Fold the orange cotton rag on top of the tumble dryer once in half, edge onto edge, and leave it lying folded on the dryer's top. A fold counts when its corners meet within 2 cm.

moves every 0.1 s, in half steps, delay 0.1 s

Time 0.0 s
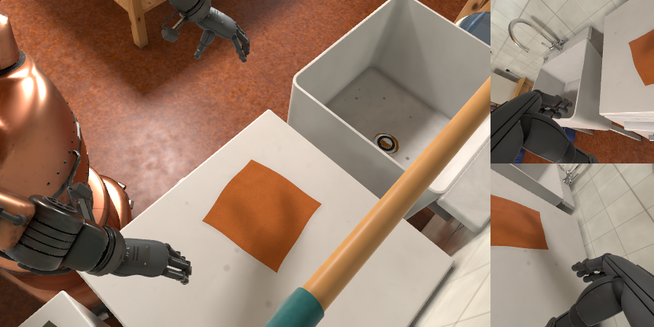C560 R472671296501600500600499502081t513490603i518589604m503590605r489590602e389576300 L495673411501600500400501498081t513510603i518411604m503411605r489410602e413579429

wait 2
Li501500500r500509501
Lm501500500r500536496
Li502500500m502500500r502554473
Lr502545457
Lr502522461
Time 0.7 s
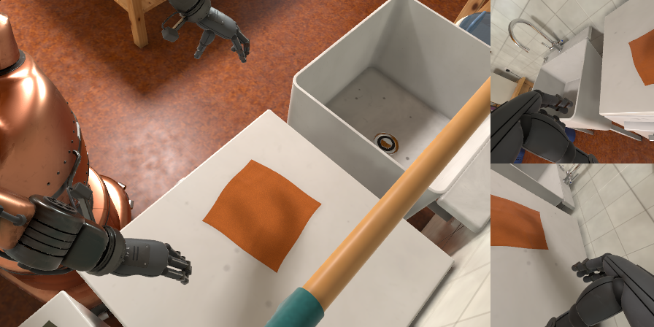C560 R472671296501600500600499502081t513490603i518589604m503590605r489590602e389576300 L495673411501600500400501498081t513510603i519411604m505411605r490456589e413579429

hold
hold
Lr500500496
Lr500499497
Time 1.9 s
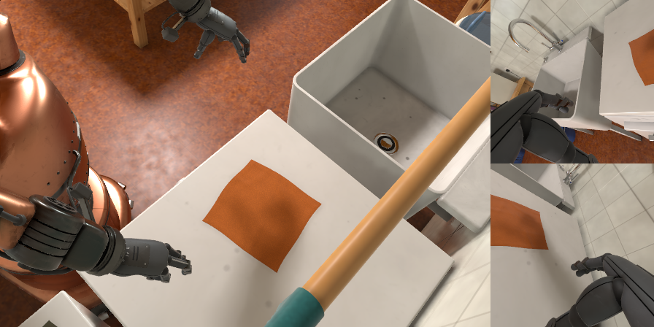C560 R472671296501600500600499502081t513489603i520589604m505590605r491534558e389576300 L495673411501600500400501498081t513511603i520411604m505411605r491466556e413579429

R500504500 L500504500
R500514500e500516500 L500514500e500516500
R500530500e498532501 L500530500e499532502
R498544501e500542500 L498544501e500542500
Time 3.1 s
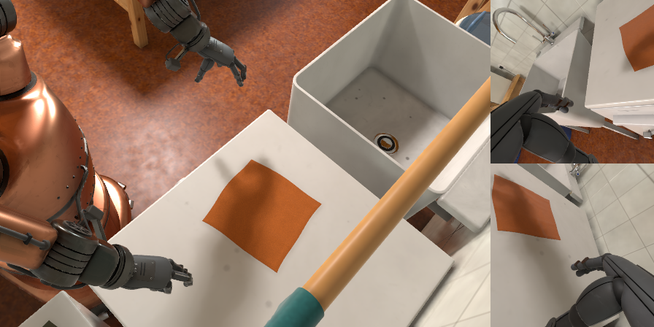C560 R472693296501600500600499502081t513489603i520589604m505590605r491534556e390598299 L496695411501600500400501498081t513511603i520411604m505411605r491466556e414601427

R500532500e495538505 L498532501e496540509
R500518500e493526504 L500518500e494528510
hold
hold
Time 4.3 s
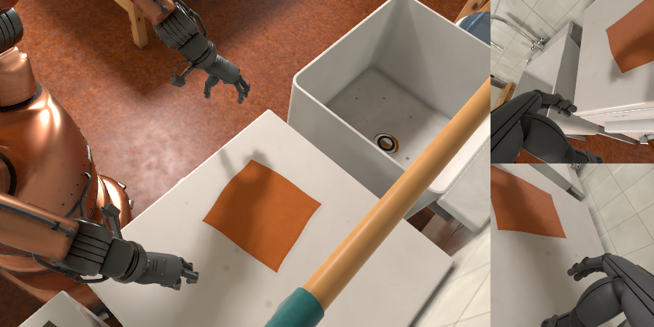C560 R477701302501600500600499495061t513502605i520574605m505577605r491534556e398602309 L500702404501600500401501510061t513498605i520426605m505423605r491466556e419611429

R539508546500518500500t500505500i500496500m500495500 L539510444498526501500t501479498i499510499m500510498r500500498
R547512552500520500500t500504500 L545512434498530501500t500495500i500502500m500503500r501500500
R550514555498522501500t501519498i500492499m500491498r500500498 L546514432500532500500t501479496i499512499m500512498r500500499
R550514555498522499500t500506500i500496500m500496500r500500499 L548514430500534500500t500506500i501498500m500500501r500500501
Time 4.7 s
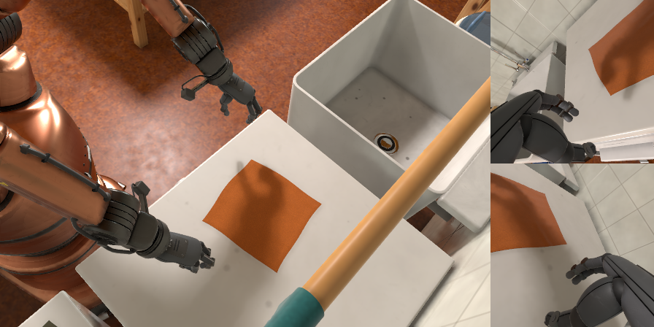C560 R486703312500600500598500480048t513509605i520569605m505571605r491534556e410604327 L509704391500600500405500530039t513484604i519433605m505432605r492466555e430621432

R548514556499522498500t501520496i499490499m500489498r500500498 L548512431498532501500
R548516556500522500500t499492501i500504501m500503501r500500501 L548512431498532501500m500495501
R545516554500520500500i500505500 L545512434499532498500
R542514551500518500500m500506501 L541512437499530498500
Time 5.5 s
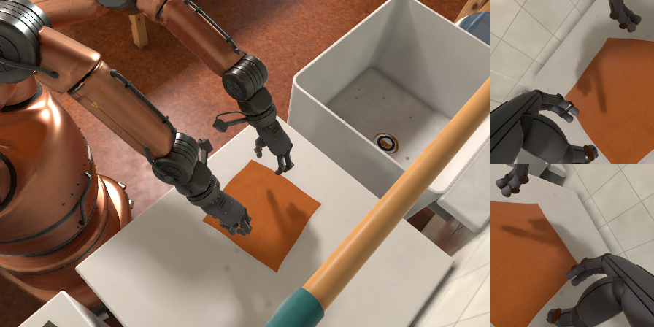C560 R504709332500600500589500455045t512510605i520568605m505568605r491534555e422617358 L526709366499600500424499565045t513489604i520432605m505431605r492466555e446649424

L500498500499500498500
hold
R502502499 L504500499
R518510489 L517508487
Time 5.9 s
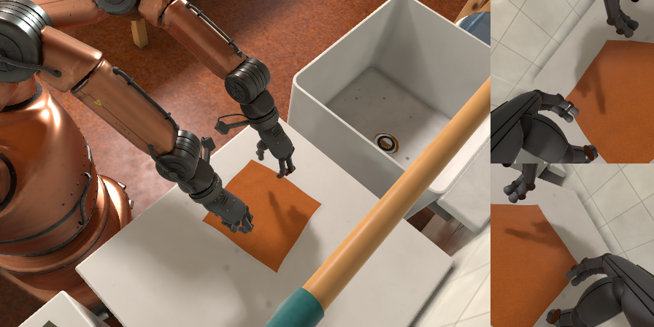C560 R504709332500600500589500455046t512510605i520569605m505568605r491534555e422617358 L527709366500600500425500566045t513489604i520432605m505431605r491466555e446649424

R534520481 L533518477
R538526478 L539528475500502500500
R532528481 L534530479
R522530488 L521528486
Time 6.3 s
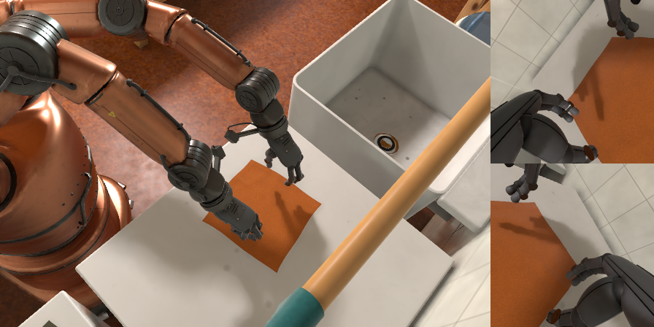C560 R510714328500600500589500455046t512510605i520569605m505568605r491534555e430622355 L534714362500600500425500566045t513489604i520432605m505431605r492466555e449661413

R513530493 L512530491
R505526497 L507526494
R502520499 L502522499
R500516500 L500516500
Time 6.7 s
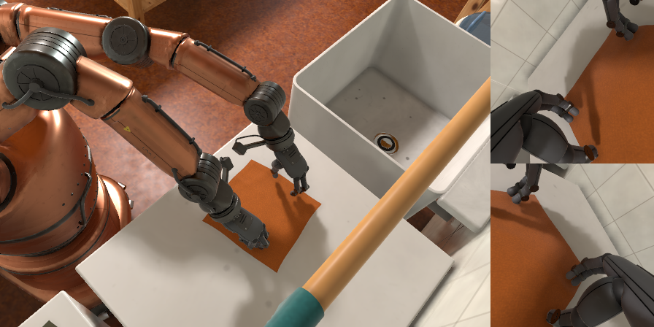C560 R513720327500600500589500455046t512510605i520569605m505568605r491534555e433626354 L536720360500600500425500566045t513489604i520432605m505431605r491466555e449668408

R500512500 L500514500
R500508500
L498506501
hold
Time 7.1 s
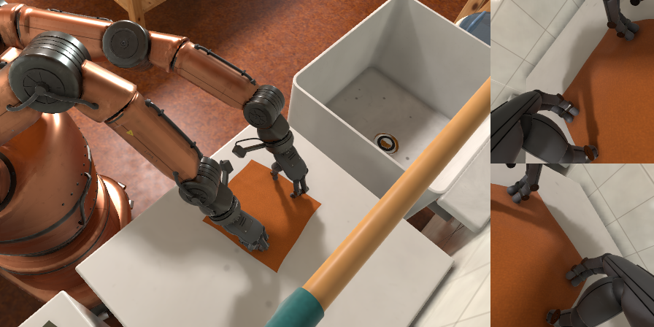C560 R513722327500600500589500455046t512510605i520568605m505568605r491534555e434627354 L536721360501600500425501566045t513489604i520432605m505432605r491466555e449669408

Lt500501501m500499501
Rt500506500i500495500m500496500 Lt500494501i500505501m500504501
hold
Rm500495500 Lt500495500i500505500m500505500
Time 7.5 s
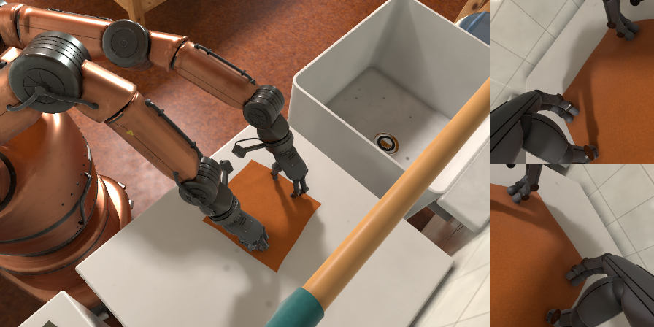C560 R513722327500600500589500455043t512511605i520567605m505567605r491534555e434627354 L536721360501600500425501566042t513488605i520434606m505433605r492466555e449668408

Rt501505500i500495500m500495500 Lt500495500i500506500m500505500
Rm500496500 Lt500495500i500506500m500505500
Rt501505500i500496500m500496500 Li500506500m500505500
Ri500496500m500496500 Lt500494500i500507500m500505500
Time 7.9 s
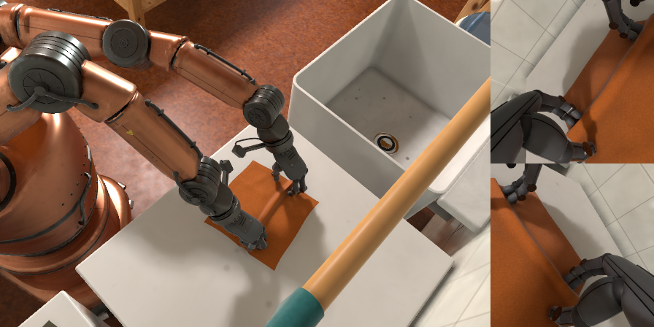C560 R513722327500600500589500455034t512515605i520561605m505561605r491534555e434627354 L536721360500600500425501566031t513484605i520440606m505439605r492466555e449668408

Rt500505500i500496500m500496500 Lt500494499i500507499m500505500
Rt500505500i500496500m500496500 Lt500493499i500507499m500505500
Rt500505500i500496500m500496500 Lt500494500i500506500m500505500
Rt500506499i500496500m500496500 Lt500495500m500505500
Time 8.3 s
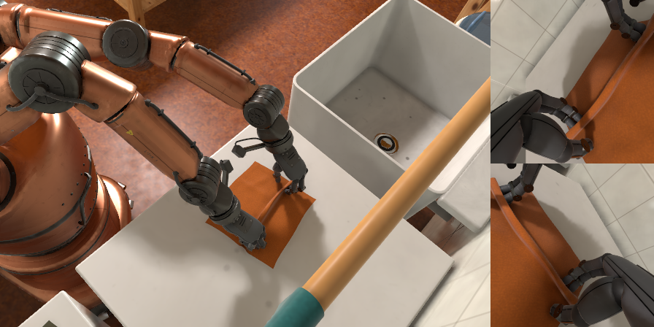C560 R513722327500600500589500455026t512518605i520557605m505556605r491534555e434627353 L536721360500600500425500566019t512478604i520448605m505446605r492466555e449668408

Rt501506499i500496500m500496500 Lt500496500i499505500m500504500
Rt501506500i500496500m500496500 Lt500494500i499506500m500505500
Ri500496500m500496500 Lt500494500i500506500m500505500
Rt500503500i500496500m500496500 Lt500494500i500506500m500505500
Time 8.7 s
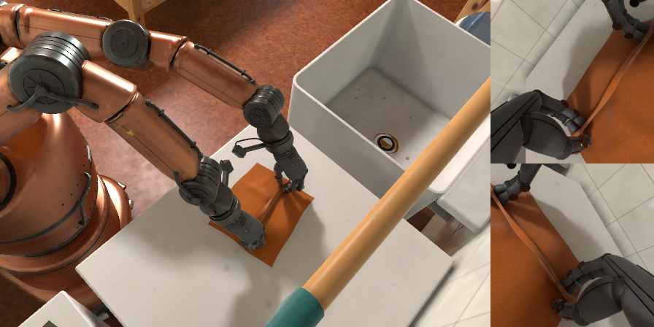C560 R513722327500600500589500455015t513524604i520553605m505552605r491534555e434627354 L536721359500600500425501566009t512473605i520453606m505451605r491466555e449668408

Rt500505500i500496500m500495500 Lt500494500i500507499m500505500
Rt500505500i500495500m500495500 Lt500494499i500507498m500505500
Ri500495500m500495500 Lt500493499m500505500
Rt500505500i500495500m500495500 Lt500494500m500506500
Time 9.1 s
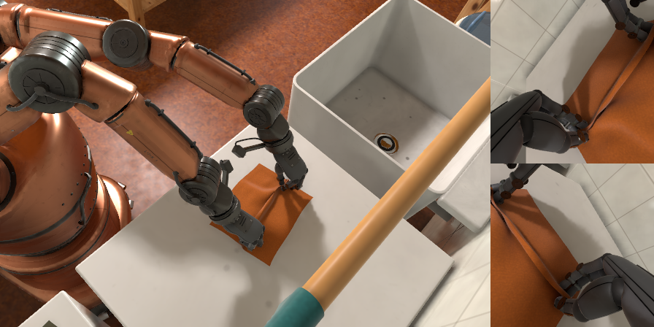C560 R513722327500600500589500455006t513529605i520547605m505546605r491534555e434627354 L536721360500600500425501566000t512469605i521459605m506456606r491466555e449668408

Rt500505500i500495500m500495500 Lt500496499i498503499m500502499
Rt500506500i500495500m500495500 Lt501490497i497505498m499504498r500500499
Rt500502500i500494499m500494500 Lt501485494i497507497m499507496r500500497
Rt500506498i499497499m500497498 Lt502483494i497508497m499508496
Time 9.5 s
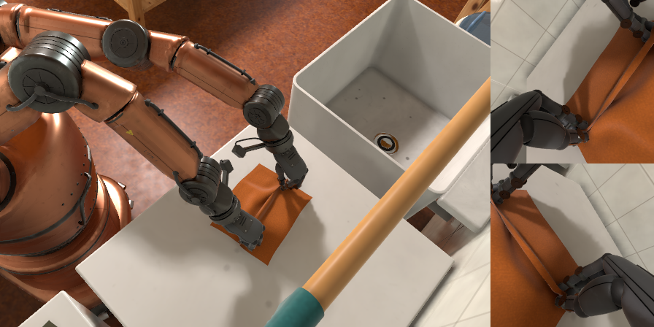C560 R513721327500600500589500455001t513529606i521543606m505543606r491534555e434627354 L536721359501600500425501566000t512468606i520460605m506457606r492466555e449668408

Rt500512496i498495498m499495497r500500499
Rt501517495i498495498m499494497r500500497 Lr500500498
Rt501517495i498493498m499493497 Lr500500498
Lr500500498
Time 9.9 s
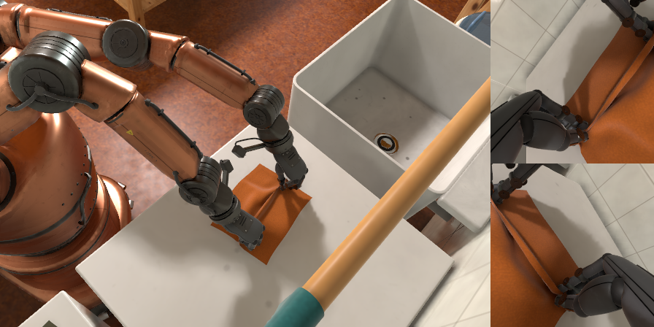C560 R513721327500600500589500455000t513530605i520541605m505542606r491534554e434627354 L536721359501600500425501566000t512468605i521460605m506457606r492466552e449668408

Rr500500498 Lr500500498
Rr500500498 Lr500500498
Rr500500498 Lr500499498
Rr500500498 Lr500499498
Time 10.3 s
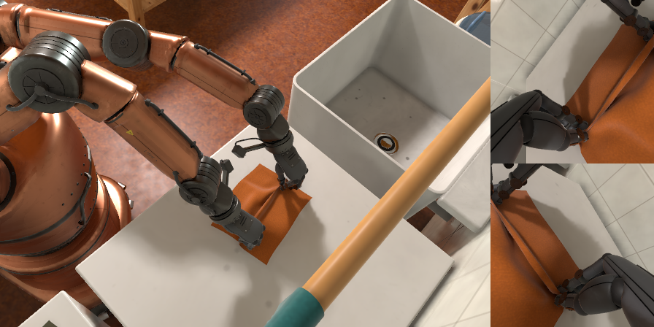C560 R513721327500600500589500455000t513530606i520540605m505542606r491534551e434627354 L536721359501600500425501566000t512468605i521460605m506457606r492466549e449668408

Rr500501498
Rr500501498 Lr500499498
Rr500501498
Rr500501498 Lr500499499
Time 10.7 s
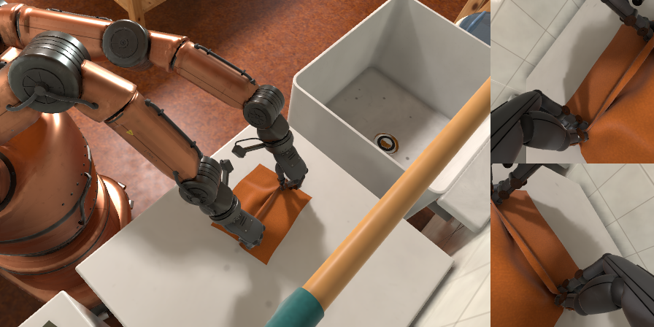C560 R513721327500600500589500455000t513530606i520540605m505542606r491535549e434627354 L536721359501600500425501566000t512468605i521460605m506457606r491464547e449668408

hold
Rr500501499
hold
hold
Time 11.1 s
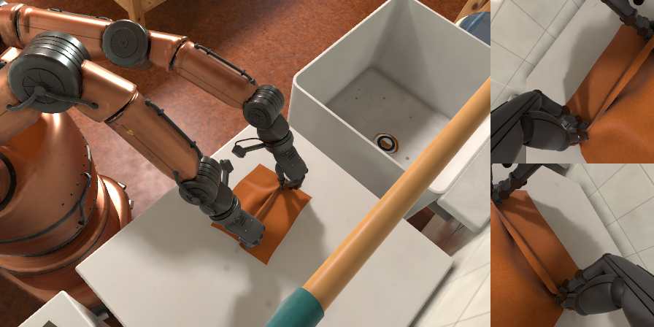C560 R513721327500600500589500455000t513530606i520540605m505542606r491536547e434627354 L536721359501600500425501566000t512468605i521460605m506457606r491464547e449668408

hold
hold
hold
R498496501498502499500 L498498501500500500500
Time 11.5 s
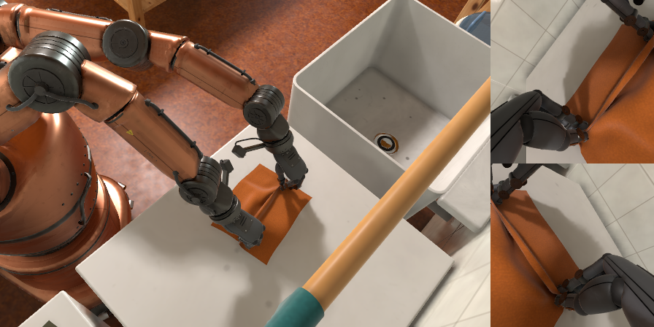C560 R513721327500600500589500455000t513530606i520540605m505542606r491536547e434627354 L536721359501600500425501566000t512468605i521460605m506457606r491464547e449668408

R498482501497502495500 L498484501497500497500
R501464502493500489500t501517494 L499466502494500491500
R500448500490500486500m499492496 L498448501490500486500
R499440498488500485500 L500440500489500482500
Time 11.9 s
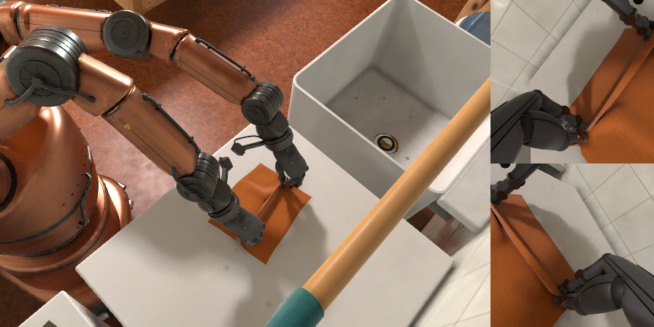C560 R514716327506600496589493454000t513531606i520540605m505542606r491536547e430624359 L536716359505600496425506566000t512468605i521460605m506458606r491464547e449661415

R501438498487500483500 L502438499489500482500
R502442499490500484500 L503442497488500485500
R502448499490500486500 L503448497488500487500
R503460497493500489500 L501460498493500489500
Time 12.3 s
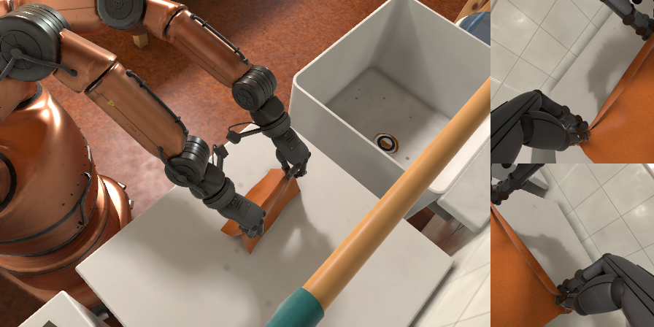C560 R514703327517598488587479456000t513531606i520540605m504541606r491536547e424621365 L537703359517598488427521565000t512468605i521460605m506458606r491464547e447652421

R501476498497500495500 L501474498497500495500
R501488498 L501488498
hold
hold
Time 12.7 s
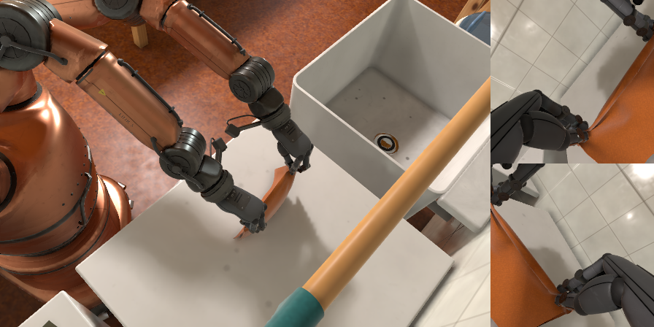C560 R515699326521597486586475456000t513531606i520540605m504541606r491536547e422620366 L538699358521597486428525564000t512468605i521460605m506458606r491464547e447650422

R498500501
hold
hold
hold
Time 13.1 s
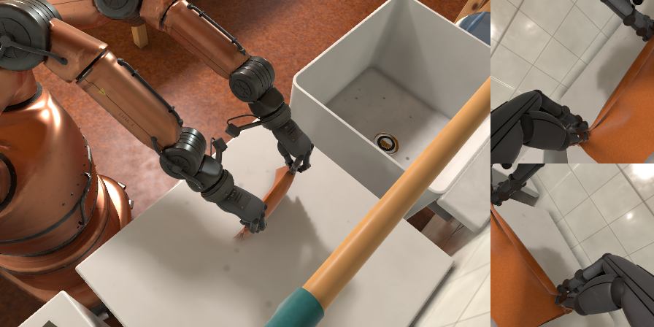C560 R515699326521597486586475456000t513531606i520540605m504541606r491536547e422620366 L537699358521597486428525564000t512468605i521460605m506458606r491464547e447650422

hold
hold
hold
hold
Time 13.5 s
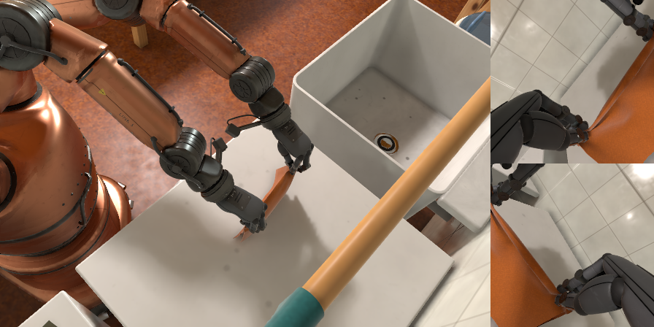C560 R515699326521597486586475456000t513531606i520540605m504541606r491536547e422620366 L537699358521597486428525564000t512468605i521460605m506458606r491464547e447650422

hold
R493506504497500497500 L493504504499500496500e493482506
R486512510496500493500 L486512510496500493500
R475518517494500491500 L475520517494500491500
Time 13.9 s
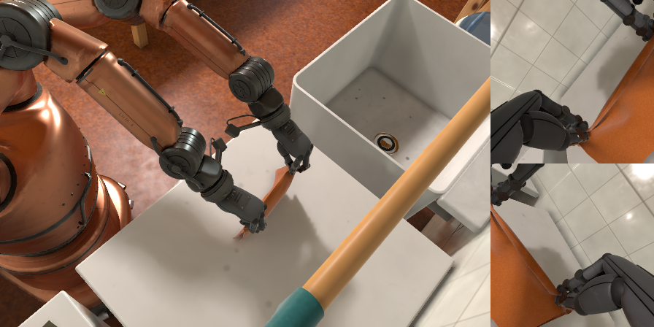C560 R514700327523596485586473456000t513531606i520540605m504541606r491536547e422621369 L537699359523596485428527564000t512468605i521460605m506458606r491464547e446647424

R468526521493500489500 L467528523493500489500
R460532527491500488500 L460532529491500488500
R454536529491500488500 L454536531491500488500
R452536531491500488500 L453538533491500488500
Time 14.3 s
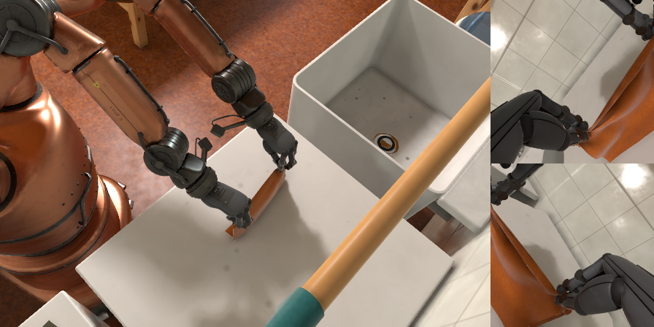C560 R507706332530593479583464458000t514531606i520540605m504541606r491536547e417628382 L530706364531593479431537562000t512468605i521460605m506458606r491464547e442640431

R452536529490500486500 L452536531491500488500
R456536528493500487500 L456536530493500489500
R461536525493500489500 L462536527494500491500
R466534519494500493500 L467534523494500493500
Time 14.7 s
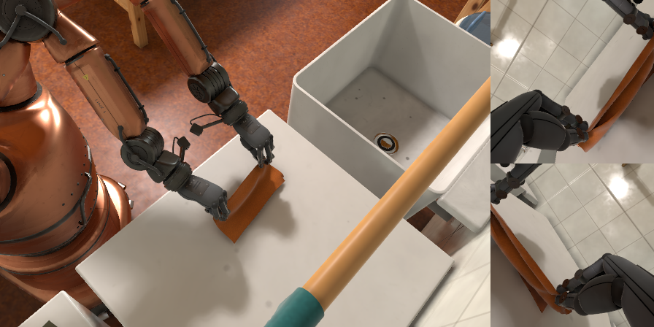C560 R497714338539588474580454461000t514531606i520540605m504541606r491536547e411639396 L520714371538588474434546560000t512468605i521460605m506458606r491464547e440636434

R474528517497500497500 L474528519497500495500
R481520513 L483520513
R487514506 L489512507
R494506502 L495506503
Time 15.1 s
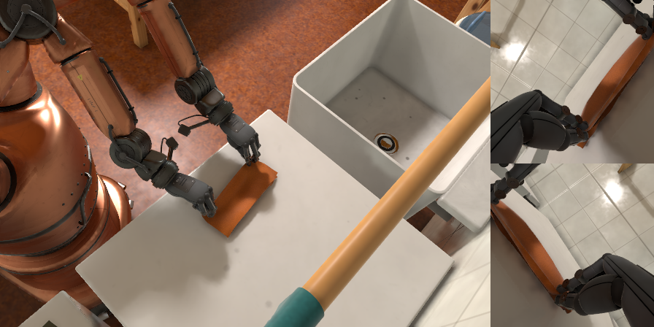C560 R492719341541587472578451462000t514531606i520540605m504541606r491536547e408645400 L515719374541587472436550558000t512468605i521460605m506458606r491464547e440637435

hold
hold
hold
R498498501499500498500t500514495i498497498m501496497r500500501 L498498501t501487495i498504498m499505497r500500501
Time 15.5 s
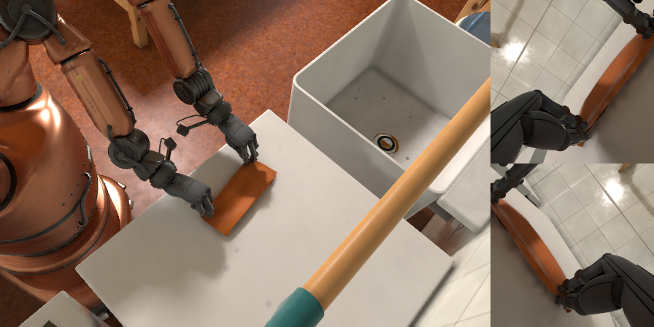C560 R492720341541587472578451462000t514531606i520540605m504541606r491536547e407645400 L515720374541587472436550559000t512468605i521460605m506458606r491464547e440637436

R497496503t499502498i501509502m502507500r500499504 L498496501t501499498i501493501m500495499r500501504
R493492504501500502500t499489499i501517501m502518500r500498506 L495490503502500501500t500512499i500483501m500483500r500502506
R491484504503500505500t499485499i501521500m500520500r500499506 L491482506503500503500t500517499i499479500m499480500r500501505
R489472507507500511500t499484500i500518500m500517500r500499505 L487472507507500511500t500517500i499482499m499483500r500501505
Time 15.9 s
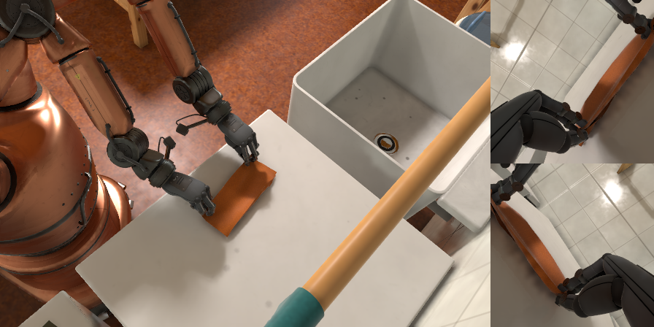C560 R491719342540587472579451462010t513527605i521549607m506551606r491535551e406642400 L514719375540587473435548559010t513472604i521451606m506448605r492465551e439635436

R489460505510500516500t500491500i499511499m500509500 L489460507511500518500t500509500i499490500m499492500
R493448496516500521500i499504499m500503500 L502448506514500521500
R498440484517500526500 L514440505517502525500
R504440474518500528500 L526438505519500526500r500500501
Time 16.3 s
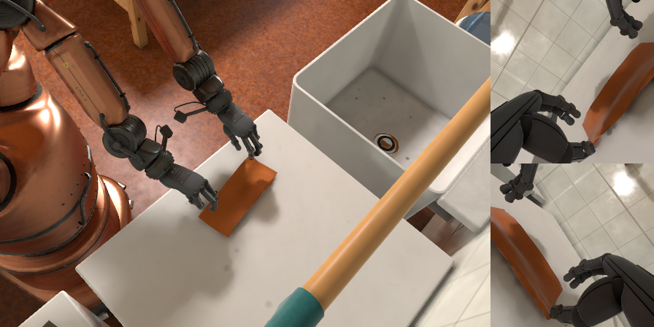C560 R489709342529594481584466458036t512515605i520563605m505563605r491534555e404622387 L513709377528594480430534562035t513484604i520437606m505437605r492466555e434629439

R504444470517500526500 L531442508519500526500
R505456472516500521500 L526456505516500523500
R505470478512500515500 L520472505511500518500
R501486489506500509500 L511486501
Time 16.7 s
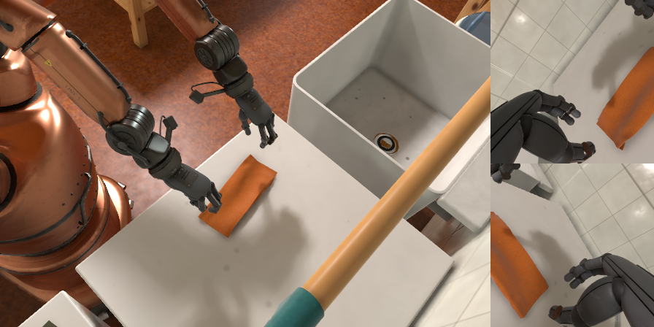C560 R489699337512599493588486455036t513515605i520563605m505563605r491534555e404609369 L518699378511599493426513565035t513485604i520437606m505436605r492466556e436633440

R499494498501500504500 L502496501
L498500501502500499500
R500500500
L499500498500500500500
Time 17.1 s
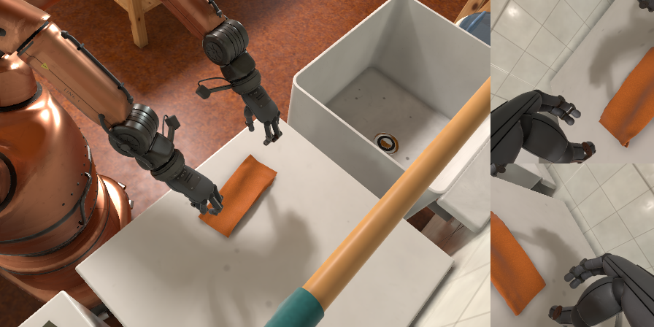C560 R489698336509599494589490455036t513515605i520563605m505563605r491534555e404609368 L519698379509599494425510566035t513485604i520437606m505436605r492466556e437633439

hold
hold
hold
L500498500
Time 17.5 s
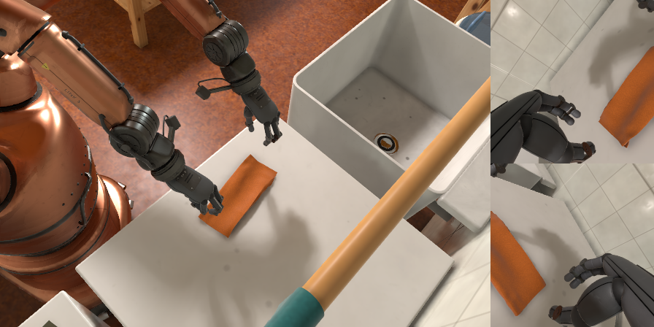C560 R489698336509599494589490455036t512515605i520563605m505563605r491534555e404609368 L519698379509599494425510566035t513485604i520437606m505436605r492466556e437633439

hold
hold
hold
hold
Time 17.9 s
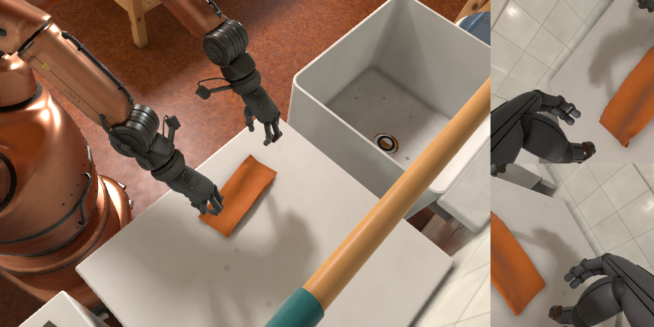C560 R489698336509599494589490455036t512515605i520563605m505563605r491534555e404609368 L519698379509599494425510566035t513485604i520437606m505436605r492466556e437633439

hold
hold
hold
hold
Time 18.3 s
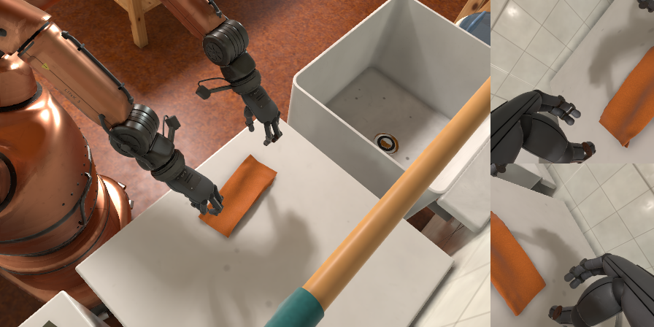C560 R489698336509599494589490455036t512515605i520563605m505563605r491534555e404609368 L519698379509599494425510566035t513485604i520437606m505436605r492466556e437633439

hold
